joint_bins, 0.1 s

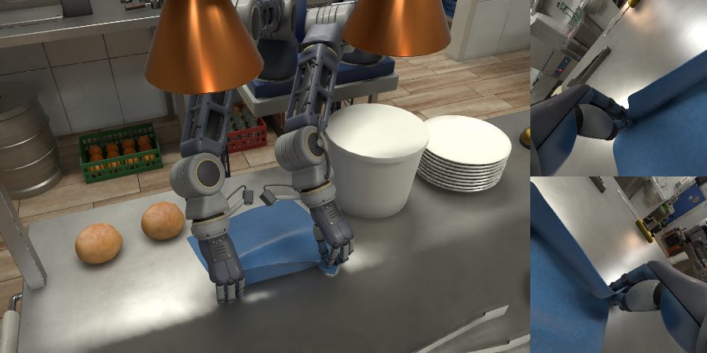R joints 32 67 3 59 40 28 -66, 843 -442 16, 0 1 -100, 100 5 0, 0, tips 12 40 104, 22 42 105, 3 43 106, -11 43 103. L joints -41 76 -12 40 -27 45 73, 832 -253 16, 0 -1 -100, -96 -28 0, 0, tips 13 -33 104, 18 -45 106, 4 -44 105, -11 -43 103. Torso joints 599. Camera 1358 -541 677, -75 24 -61, 33 95 -3

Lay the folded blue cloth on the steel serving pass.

128 129 128 127 128 129 129 130 128 118 128 128 135 128 129 133 128 128 132 127 129 129 128 126 128 129 127 128 128 137 128 128 121 128 128 121 128 128 124 127 128
